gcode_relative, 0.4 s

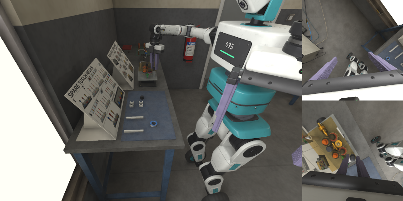R 382 -434 145, 0 0 -100, -71 70 0, 28. L 306 378 323, 0 0 -100, 76 -65 0, 128. Base. Camera 532 523 542, -11 -80 -59, -99 13 1

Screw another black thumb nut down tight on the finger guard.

T1 G91 G1 X0.0 Y0.0 Z0.0 A0.0 B0.0 C6.1 S37.0
